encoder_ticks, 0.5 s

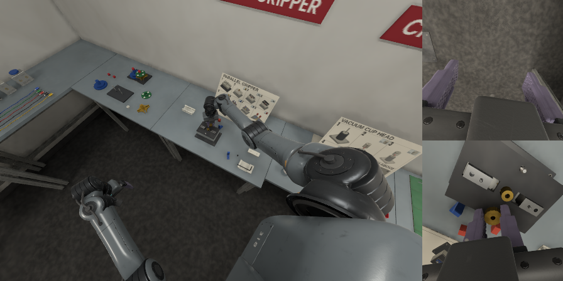R joints 34 23 9 40 -51 -72 -113, 549 -467 965, 0 0 -100, 62 79 0, 24. L joints 29 -4 -6 70 -4 -99 11, 587 174 1056, 0 0 -100, 0 -100 0, 94. Torso joints 678. Base. Camera 200 -49 1791, 29 -35 -89, -77 -64 0
2435,2314,2155,2505,1465,1225,758,24,2372,2005,1985,2849,1999,920,2172,94,678,0,0,2048

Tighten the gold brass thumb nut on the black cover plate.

2401,2273,2226,2566,1577,1162,1006,0,2372,2005,1985,2849,2000,920,2172,94,678,0,0,2048
